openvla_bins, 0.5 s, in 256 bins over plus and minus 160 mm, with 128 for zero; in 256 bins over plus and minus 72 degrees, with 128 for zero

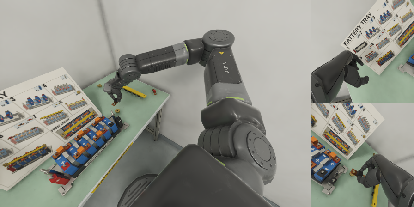R -200 -24 534, -5 67 74, -90 -36 26, 5, tips 15 32 124, 16 59 126, 6 45 63, -10 42 56, -22 42 51. L -527 189 227, -4 67 74, 64 59 -50, 24, tips 15 -19 124, 15 -74 125, 6 -43 74, -10 -40 66, -21 -39 59. Base. Head -42 45. Camera 531, 4 -67 -74

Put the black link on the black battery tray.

130 174 82 127 135 135 0 128 128 128 128 128 128 128 128 128 128 128 128 128 128 128 128 129 128 128 128 128 65 128 128 128 128 128 128 128 128 128 128 128 128 128 128 128 128 128 128 128 128
